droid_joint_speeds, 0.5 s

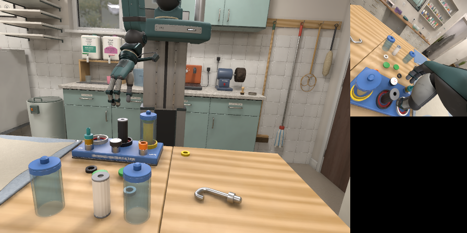R joints 24 59 131 -46 0, 433 -152 185, 0 0 -100, 91 -42 0, 54, tips 15 12 124, 21 82 126, 4 81 125. Torso joints 980. Base. Camera 1137 -35 325, -96 9 -26, 8 100 5

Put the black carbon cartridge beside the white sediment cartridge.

[0.00, 0.26, -0.16, -0.09, 0.00, 0.49, 0.000, 0.007, 0.000, 0.000, -0.005, 0.000, 0.000, -0.004, 0.000, 0.000, 0.000, 0.000, 0.000]
